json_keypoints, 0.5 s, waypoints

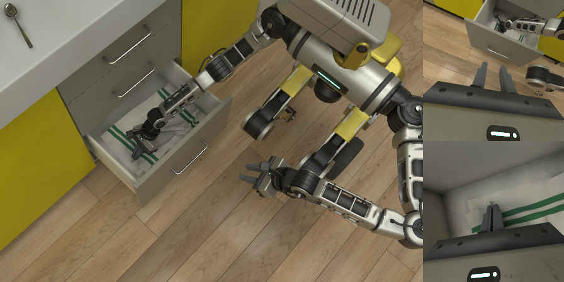R 511 -414 180, 57 -5 -82, -9 -100 0, 2. L 398 -12 560, 14 -70 -70, -98 -20 0, 28. Camera 829 137 1765, -33 -22 -92, -68 73 6
{"right": {"points": [442.1, -408.2, 278.1, 511.6, -403.3, 179.9, 509.7, -424.9, 179.8]}, "left": {"points": [381.4, 71.7, 644.3, 375.0, -16.8, 560.2, 421.9, -7.3, 560.2]}}

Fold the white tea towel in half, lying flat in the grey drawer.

{"right": {"points": [456.9, -403.5, 271.7, 535.0, -411.4, 180.3, 529.9, -432.7, 180.4]}, "left": {"points": [381.4, 71.8, 644.2, 375.0, -16.8, 560.1, 421.9, -7.2, 560.1]}}
